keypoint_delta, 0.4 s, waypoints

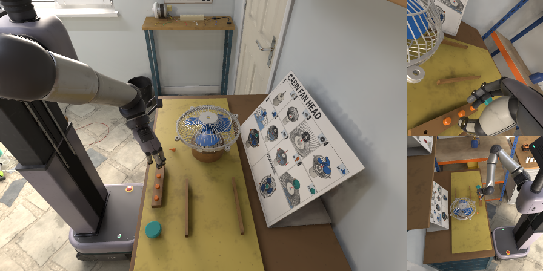R -133 517 429, 3 100 0, 53 -2 -85, 24, tips 13 21 104, 19 58 105, 6 58 105, -8 34 55. Base. Camera 630, 1 69 72, 100 -1 0

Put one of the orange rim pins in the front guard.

R499569496494499501494501501t500500500i501500500m500500500r500500500 B500500500
